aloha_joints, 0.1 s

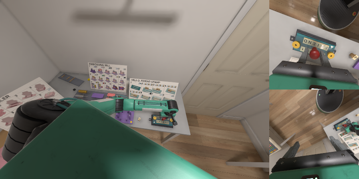R joints 47 77 -24 127 -83 114 -134, 406 -412 494, 0 0 -100, 0 100 0, 110. L joints 38 8 -70 84 38 -92 96, 484 -47 76, -1 0 -100, -50 86 1, 40. Torso joints 842. Base. Head 29 52. Camera 121 33 826, 54 30 -78, 48 -88 0
[0.657, 0.139, -1.216, 1.470, 0.664, -1.603, 1.671, 0.37, 0.829, 1.344, -0.423, 2.210, -1.442, 1.996, -2.340, 1.00, 0.842, 0.000, 0.000, 0.000, 0.501, 0.900]

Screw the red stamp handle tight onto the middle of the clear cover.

[0.657, 0.139, -1.216, 1.469, 0.664, -1.603, 1.671, 0.01, 0.829, 1.344, -0.423, 2.210, -1.442, 1.996, -2.340, 1.00, 0.842, 0.000, 0.000, 0.000, 0.500, 0.900]
